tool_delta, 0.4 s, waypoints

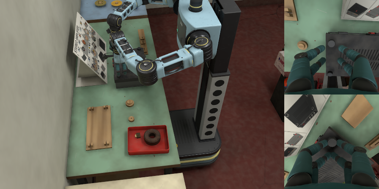R -192 1110 1425, 1 100 -1, 72 0 69, 18, tips 18 -16 131, 19 19 131, -19 4 130, -19 -7 131. L -161 1078 1208, 0 100 0, -14 0 99, 32, tips 19 24 131, 19 -24 131, -19 -23 131, -19 24 131. Base. Camera 2030, -3 73 68, 100 4 0

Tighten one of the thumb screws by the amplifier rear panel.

R500500500500500500484t500508498i500485494m500488494r500512494 L500500532500500496499t501500500i500500500m500500500r500500500 B500500500
